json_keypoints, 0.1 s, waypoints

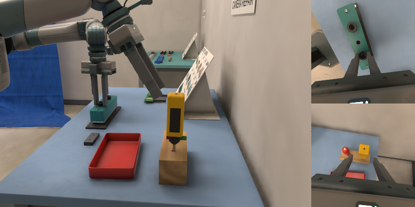R 757 -557 239, 49 -9 -87, -18 -98 0, 74. L 566 -140 85, 0 0 -100, 93 -37 0, 28. Camera 695 -1205 402, 8 95 -30, 100 -9 0
{"right": {"points": [698.1, -546.4, 343.4, 765.7, -511.0, 239.6, 748.3, -603.5, 239.3]}, "left": {"points": [566.6, -139.7, 204.6, 588.8, -149.0, 84.6, 543.9, -131.2, 84.6]}}

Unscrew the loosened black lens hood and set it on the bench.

{"right": {"points": [697.8, -545.9, 343.1, 766.0, -511.0, 239.4, 748.4, -603.4, 239.4]}, "left": {"points": [566.6, -139.0, 203.7, 594.4, -150.7, 83.7, 538.4, -127.5, 83.7]}}
